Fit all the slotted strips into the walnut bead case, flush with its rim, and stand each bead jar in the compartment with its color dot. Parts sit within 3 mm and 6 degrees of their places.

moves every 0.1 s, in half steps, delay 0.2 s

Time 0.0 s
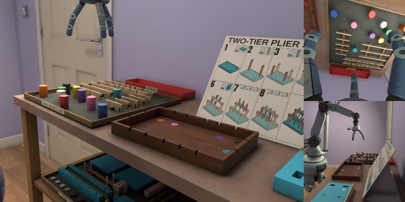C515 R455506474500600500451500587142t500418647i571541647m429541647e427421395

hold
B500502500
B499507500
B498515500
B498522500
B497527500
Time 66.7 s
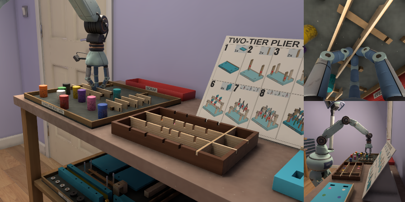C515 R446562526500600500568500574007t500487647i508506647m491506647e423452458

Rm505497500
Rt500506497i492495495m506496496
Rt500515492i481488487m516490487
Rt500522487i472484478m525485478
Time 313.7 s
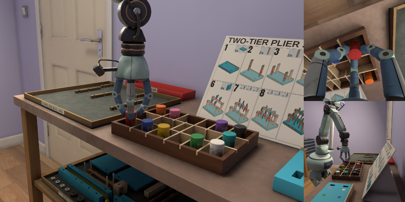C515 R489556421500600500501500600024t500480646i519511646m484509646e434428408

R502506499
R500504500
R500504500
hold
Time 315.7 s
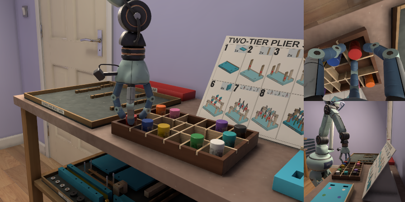C515 R489557421500600500501500600042t500471647i526514647m475514646e435428408

R500478500
R499472498
R499476498
hold
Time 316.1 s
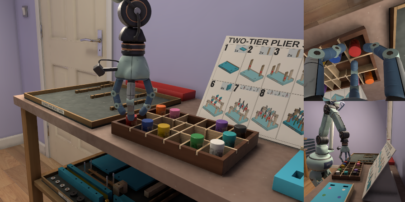C515 R489553421500600500501500600042t500471647i526514647m475514646e432426407

R500498500
hold
hold
R497482504t500488500i510506500m490506500
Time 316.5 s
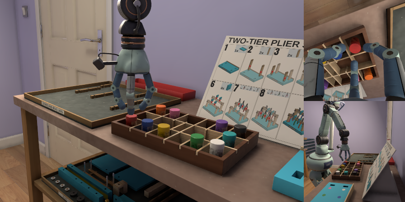C515 R489551421500600500501500600042t500471647i526514647m475514646e431426407

R491462509t500476500i520512500m479512500
R484448517t500467500i528517500m471517500
R475446526t500465500i532519500m468519500
R464458540t500472499i526515499m474515499
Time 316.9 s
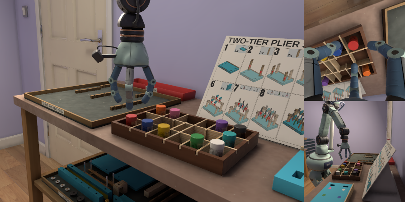C515 R488544423500600500501500600087t500447647i544525648m456525647e425423406

R453474553t500485500i517509499m484509499
R446484561t500494500i507504499
R442488563t500496500
R440490567t500497499
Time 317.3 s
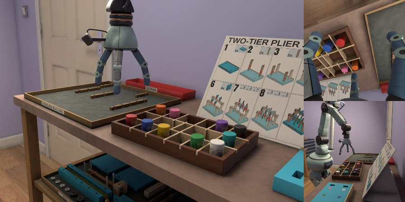C515 R478537434500600500501500600142t500420647i571541647m430541647e416420406

R440490568t500499500
R443492565t500501500
R442494563
R444492562
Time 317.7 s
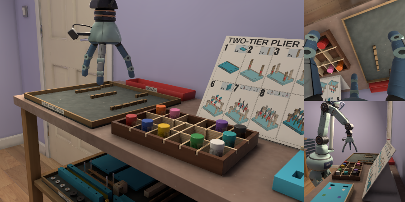C515 R465535449501600499501501600142t500417647i571541647m429541647e411418406

R443490565
R441490566
R440490564
R440492564
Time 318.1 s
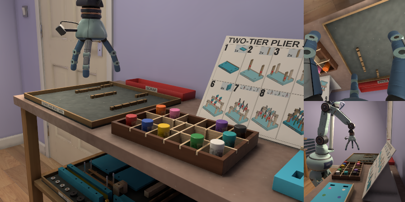C515 R453533463501600499501501600142t500418647i571541647m429541647e409418408

R442492563
R446492557
R451492549
R464494539
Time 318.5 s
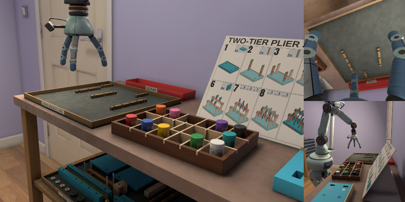C515 R440531476501600499501501600142t500418647i571541647m429541647e409419412

R475496526
R488498513
hold
R500500500
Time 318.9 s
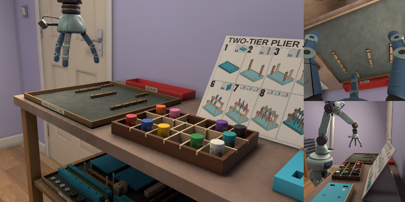C515 R434530482500600500501500600142t500418647i571541647m429541647e408419414

hold
hold
hold
hold
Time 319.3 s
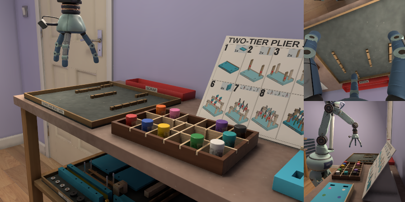C515 R434530482500600500501500600142t500418647i571541647m429541647e408419414

hold
hold
hold
hold
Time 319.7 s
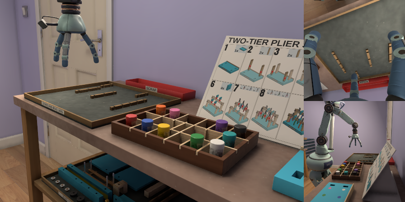C515 R434530482500600500501500600142t500418647i571541647m429541647e408419414

done
